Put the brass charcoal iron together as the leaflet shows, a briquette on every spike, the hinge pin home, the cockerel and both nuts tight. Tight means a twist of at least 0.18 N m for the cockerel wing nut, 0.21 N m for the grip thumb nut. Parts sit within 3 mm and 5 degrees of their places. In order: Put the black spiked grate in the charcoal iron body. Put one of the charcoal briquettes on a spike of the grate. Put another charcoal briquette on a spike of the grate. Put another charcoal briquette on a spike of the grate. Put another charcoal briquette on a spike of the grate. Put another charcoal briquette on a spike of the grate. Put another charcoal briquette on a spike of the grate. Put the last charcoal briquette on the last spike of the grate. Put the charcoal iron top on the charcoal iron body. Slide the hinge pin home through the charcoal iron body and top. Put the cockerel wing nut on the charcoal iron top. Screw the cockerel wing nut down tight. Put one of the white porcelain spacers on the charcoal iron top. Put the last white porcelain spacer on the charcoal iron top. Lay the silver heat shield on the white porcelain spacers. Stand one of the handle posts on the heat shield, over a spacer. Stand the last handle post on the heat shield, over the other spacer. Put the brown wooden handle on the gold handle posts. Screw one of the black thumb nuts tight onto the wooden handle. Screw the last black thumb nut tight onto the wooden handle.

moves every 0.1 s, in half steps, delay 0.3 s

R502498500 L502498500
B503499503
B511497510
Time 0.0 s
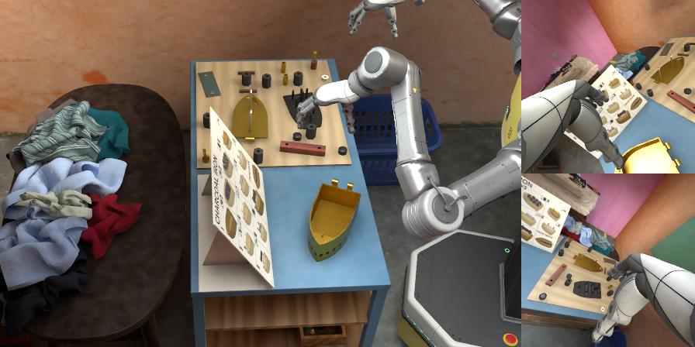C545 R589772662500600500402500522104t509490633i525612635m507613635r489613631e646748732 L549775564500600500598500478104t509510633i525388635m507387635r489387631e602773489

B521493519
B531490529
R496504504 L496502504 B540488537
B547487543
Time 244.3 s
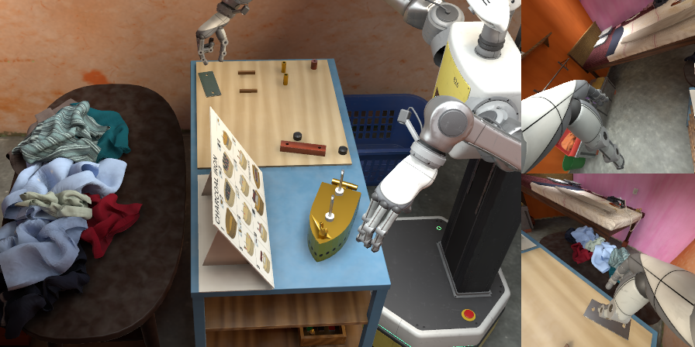C545 R470830703511595470405501469020t515526634i516576635m507547580r489543571e572755736 L566744458500600500572500570104t509510633i525388635m507387635r489387631e665733470

R500528502
R502514498
R502506500
R502500500
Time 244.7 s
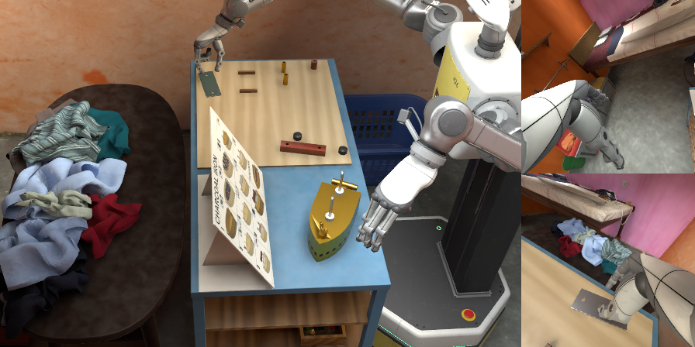C545 R467843708508595470403501476020t515526634i516576635m507547580r489543571e569763735 L566744458500600500572500570104t509510633i525388635m507387635r489387631e666733470

hold
hold
hold
R502498498
hold
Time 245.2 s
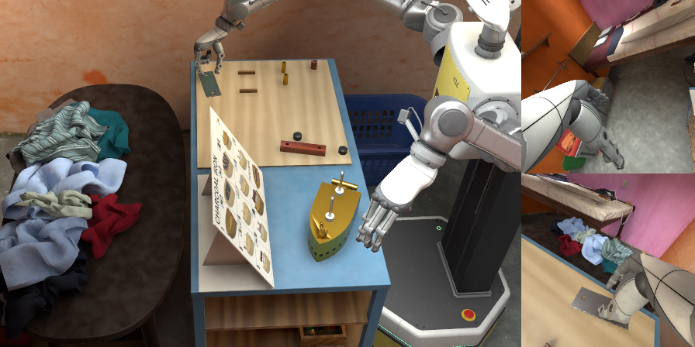C545 R467845708508595470403500476020t515526634i516576635m507547580r489543571e569764735 L566745458500600500572500570104t509510633i525388635m507387635r489387631e665733470

R502498498
R502498498
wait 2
R502498500i500501501
Rt499494502i499508502
Rt497482503i499520502
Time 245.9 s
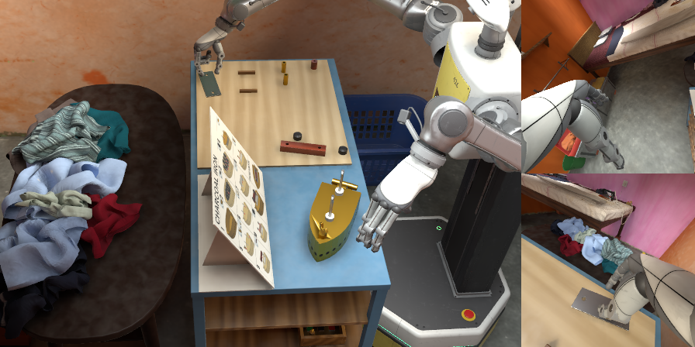C545 R467845707508595470403500476020t515526634i516576635m507547580r489543571e568764735 L566745458500600500572500570104t509510633i525388635m507387635r489387631e665733470

Rt496472501i500529499
Rt496472497i501525497
Ri501514497
hold
hold
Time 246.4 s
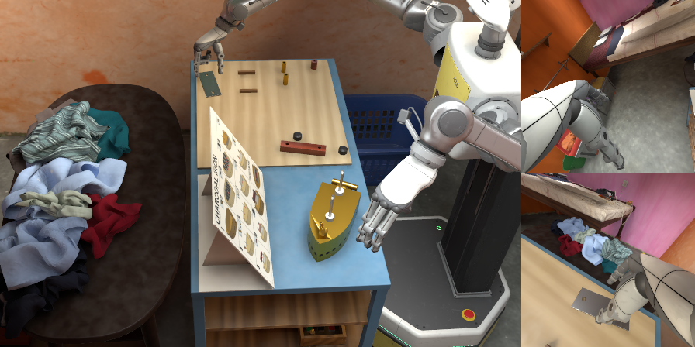C545 R467845707508595470403500476049t511507637i515598638m507547580r489543571e568764734 L566745458500600500572500570104t509510633i525388635m507387635r489387631e665733470

hold
R502500500t501505501i500497501
R502502500t501508501i500494501
R502506500t502510501i500491501
R502510500t502510500i500491500
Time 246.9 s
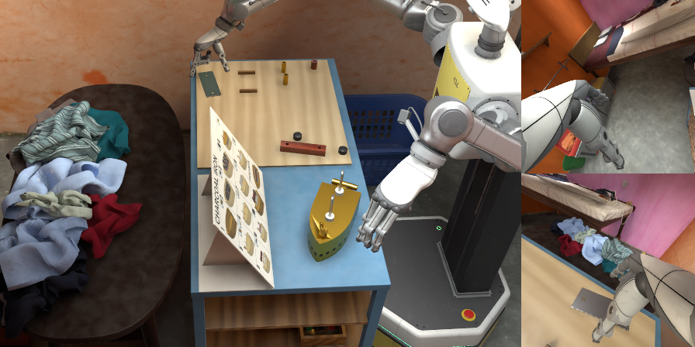C545 R467845707508595470403500476073t509490633i516612634m507547580r489543571e568764734 L566745458500600500572500570104t509510633i525388635m507387635r489387631e665733470

R502514500t502510499i500491499
R502516500t502509496i500490496
R504518499t502509493i500490493
R504518499t501505495
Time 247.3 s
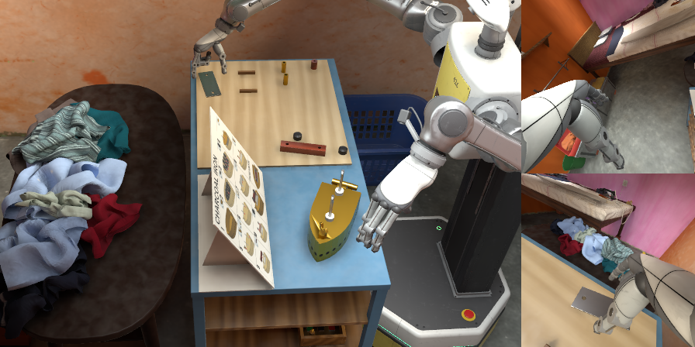C545 R467846707508595470403501476056t511502634i516601636m507547580r489543571e568765734 L566745458500600500572500570104t509510633i525388635m507387635r489387631e665733470

R502516498t501504495i500496495
R502516500t501503499i500498500
R502516500t500506500i500494500m500500499r500500499
R502514500498500502500t500501499i499498498m499500500r500500501
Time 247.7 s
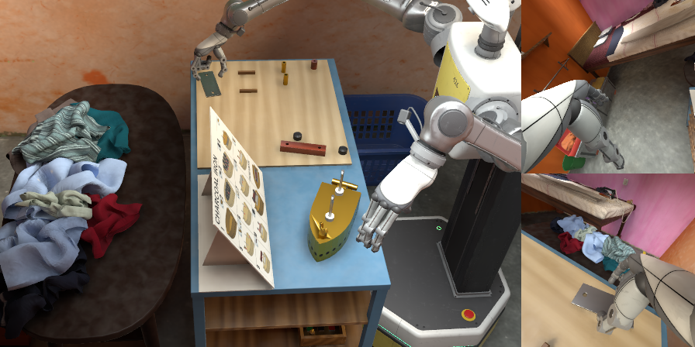C545 R467850707508595470403501476038t513514628i517588629m507547580r489543571e568768734 L566745458500600500572500570104t509510633i525388635m507387635r489387631e665733470

R502508500t500501500i500498499r500500501
R502504500t500506499i501494498m500500497r500501498
R502506500t500500499i500502500m501500500r501500500
R502510500t499502499i500498499m501500500r500500499
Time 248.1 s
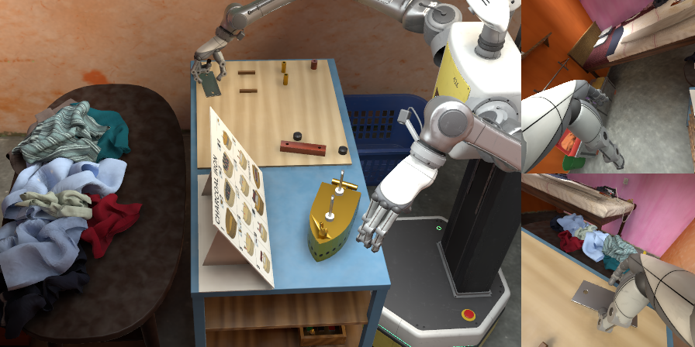C545 R467854707508595470403500476031t514518627i516583627m507547580r489543571e567771734 L566745458500600500572500570104t509510633i525388635m507387635r489387631e665733470

R502512500t499496498i499504499m500500502r500499501
R502512500r500500501
R502508500r500500501
R504504501i500501500
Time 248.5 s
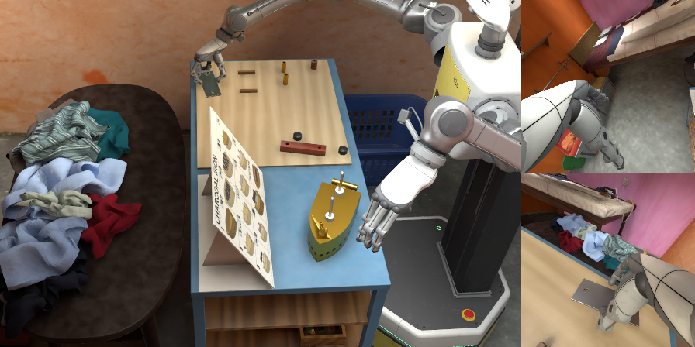C545 R467856707507595469403500476029t514519625i516582626m507547579r490544570e567772734 L566745458500600500572500570104t509510633i525388635m507387635r489387631e665733470

hold
hold
R502500500t500499501
hold
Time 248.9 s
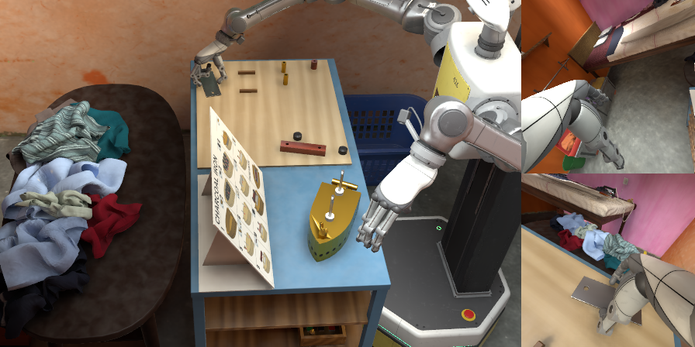C545 R467858707507595469403500476033t514517624i516584625m507547580r489543571e567774733 L566745458500600500572500570104t509510633i525388635m507387635r489387631e665733470

Rt500501499i500498498
R502502500t501504498i501495498
hold
R502500500t501504500i501496500
Rt500502501i500497499
Rt500504501i500495499m500500498r500500498
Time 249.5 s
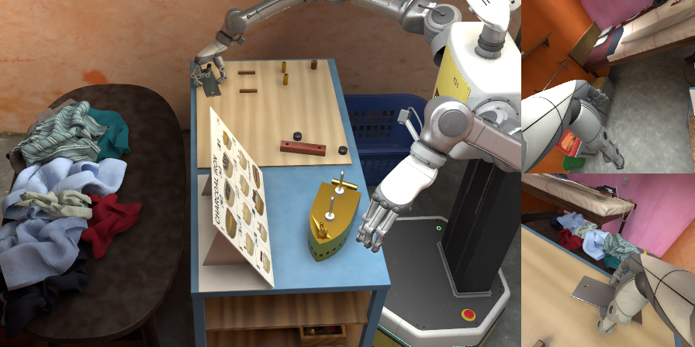C545 R467858707507595469403500476029t515519622i517581624m507547580r489543571e567774733 L566745458500600500572500570104t509510633i525388635m507387635r489387631e665733470

Rt500504499m500500497r500500497
Rt500504499i501495499m500500497
R502500500t500504499m500500498
R502492500t500505499r500501499
R502482500t500507499i501493499m500500498r500501498
R502468500t500507498i501492498e499476496
